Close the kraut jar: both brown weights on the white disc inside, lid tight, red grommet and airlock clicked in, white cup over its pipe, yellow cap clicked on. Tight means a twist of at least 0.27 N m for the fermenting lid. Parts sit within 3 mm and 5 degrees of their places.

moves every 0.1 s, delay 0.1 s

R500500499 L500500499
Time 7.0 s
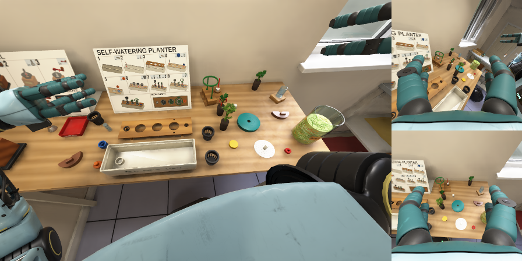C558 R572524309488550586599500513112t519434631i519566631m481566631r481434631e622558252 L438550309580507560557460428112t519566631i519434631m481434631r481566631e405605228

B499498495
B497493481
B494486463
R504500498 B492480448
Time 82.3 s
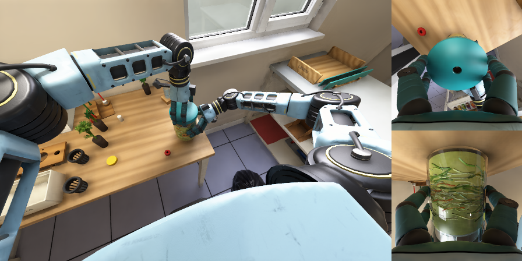C558 R491622336412538470532499405094t519446631i519556632m481559631r481444631e594570308 L489599335500600500520500598100t520559632i519442633m481441632r481559633e437535279

hold
L500501498500507500500
L500501498500525500500
L500501498500543500500
L500500498500555500500
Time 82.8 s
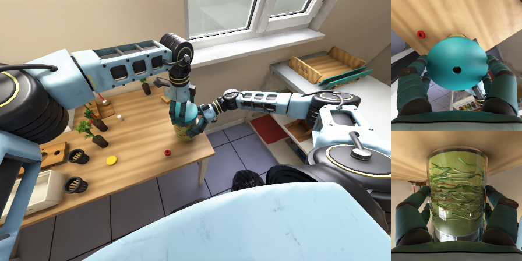C558 R491622336412538470532499405094t519446631i519556632m481559631r481444631e594570308 L489599335500600500547500588100t520558632i519442633m481441632r481559633e437536279

L500501498500560500500
L500501497500562500500
L500501497500562500500
L500501497500562500500
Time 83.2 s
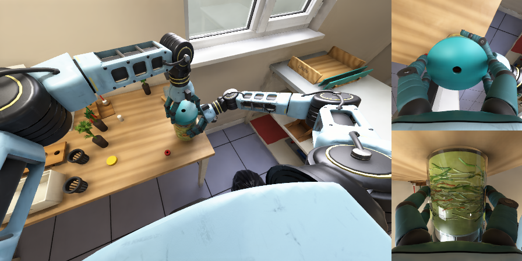C558 R491622336412538470532499405094t519446631i519556632m481559631r481444632e594570308 L489599335500600500593500537100t520558632i519442633m481441632r481559633e436538279

L500501497500561500500
L499501497500561500500
L499501497500557500500
L499501497500546500500
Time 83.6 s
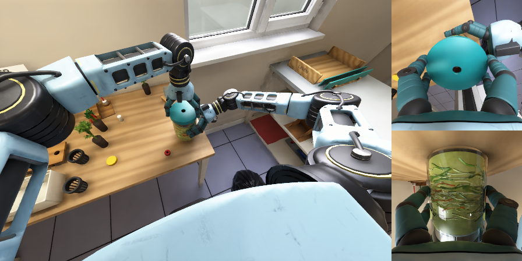C558 R491622336412538470532499405094t519446631i519556632m481559631r481444631e594570308 L489599335500600500598500479100t520558632i519442633m481441632r481559633e436540279

L499501497500534500500
L499501497500526500500
L499502497500522500500
L499502497500522500500
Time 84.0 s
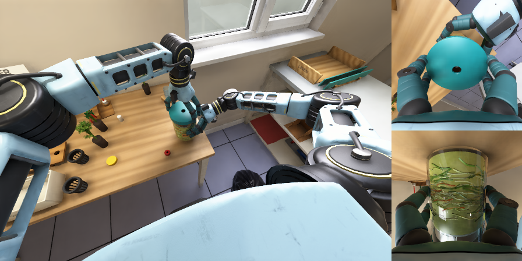C558 R491622336412538470532499405094t519446631i519556632m481559631r481444631e594570308 L489599335500600500585500447100t520558632i519442632m481441632r481559633e436540279

L499502497500522500500
L499502497500522500500
L499502497500521500500
L499502497500517500500
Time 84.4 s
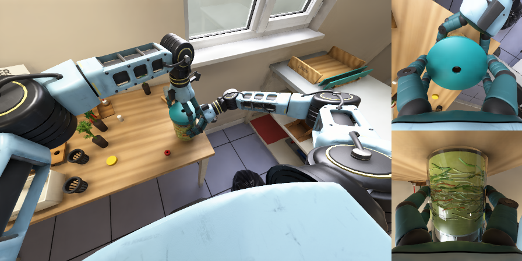C558 R491622336412538470532499405094t519446631i519556632m481559631r481444631e594570308 L489599335499600500570500429100t520558632i519442632m481441632r481559633e435541279

L499503497500513500500t498473502i501542500m501544500r501458501
R499499499500500500500 L499499498500498500500
hold
Li501542500m501544500r501458501
